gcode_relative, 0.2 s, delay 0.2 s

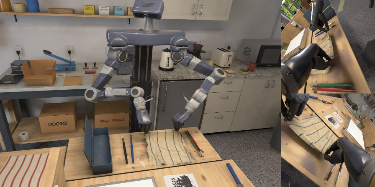R 418 -80 65, 1 0 -100, 98 19 1, 0, tips 14 38 125, 19 51 126, 7 45 63, -10 43 56, -22 42 51. L 424 114 68, 0 0 -100, -24 97 0, 0, tips 15 -39 125, 17 -53 126, 6 -45 62, -10 -43 56, -22 -42 51. Base. Camera 1336 -342 777, -87 21 -44, 21 98 5

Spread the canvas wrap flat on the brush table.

T1 G91 G1 X-15.4 Y0.5 Z-12.2
T2 G91 G1 X-14.7 Y0.7 Z-11.8 A-0.1 B-0.2 C-0.7 S0.0
